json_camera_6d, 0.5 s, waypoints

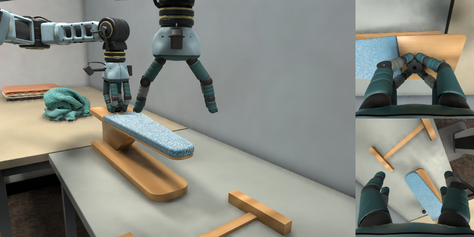R -4 -28 525, -1 97 25, -100 -1 -2, 112, tips 18 -66 131, 19 66 131, -19 66 131, -19 -66 131. L -182 -34 859, -1 97 25, -53 -22 82, 3, tips 19 9 130, 19 -10 130, -19 -11 130, -19 11 131. Base. Camera 1115, 1 -97 -25
{"right": {"position": [-0.004, -0.028, 0.525], "rotation": [0.019, 0.250, -0.968, -1.000, -0.008, -0.022], "gripper": 0.112, "thumb": [0.018, -0.066, 0.131], "index": [0.019, 0.066, 0.131], "middle": [-0.019, 0.066, 0.131], "ring": [-0.019, -0.066, 0.131]}, "left": {"position": [-0.182, -0.034, 0.859], "rotation": [-0.850, 0.120, -0.514, -0.527, -0.219, 0.821], "gripper": 0.003, "thumb": [0.019, 0.009, 0.130], "index": [0.019, -0.010, 0.130], "middle": [-0.019, -0.011, 0.130], "ring": [-0.019, 0.011, 0.131]}, "base": [0.000, 0.000, 0.000]}

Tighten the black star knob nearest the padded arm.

{"right": {"position": [-0.004, -0.028, 0.524], "rotation": [0.019, 0.251, -0.968, -1.000, -0.009, -0.022], "gripper": 0.112, "thumb": [0.018, -0.066, 0.131], "index": [0.019, 0.067, 0.131], "middle": [-0.019, 0.066, 0.131], "ring": [-0.019, -0.067, 0.131]}, "left": {"position": [-0.183, -0.033, 0.858], "rotation": [-0.960, 0.056, -0.274, -0.280, -0.243, 0.929], "gripper": 0.000, "thumb": [0.019, -0.012, 0.118], "index": [0.019, 0.022, 0.109], "middle": [-0.019, 0.023, 0.108], "ring": [-0.019, -0.022, 0.107]}, "base": [0.000, 0.000, 0.000]}
